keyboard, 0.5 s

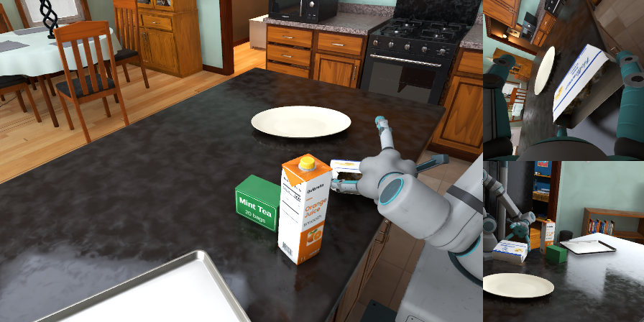R 314 459 669, 17 35 92, -6 94 -34, 184, tips 0 -106 178, 99 54 176, -99 53 176. Camera 571, -1 55 83, 100 2 0

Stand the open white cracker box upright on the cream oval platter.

> d7 r16 w38 k18 j3 index -8 2 2 middle 8 2 2
